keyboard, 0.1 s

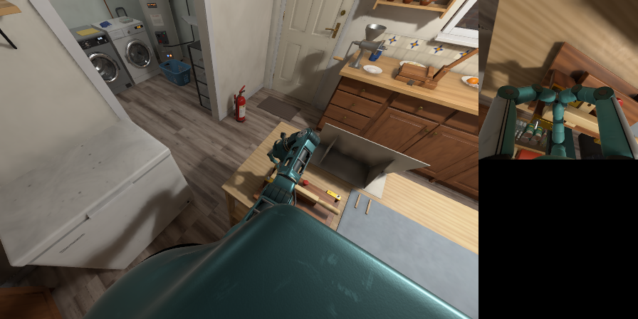R 194 658 444, 0 100 0, 80 0 -61, 9, tips 0 -14 136, 9 5 136, -13 7 136. Base. Head -53 54. Camera 791, 0 81 59, 100 0 0

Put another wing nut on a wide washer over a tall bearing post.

> f2 x9
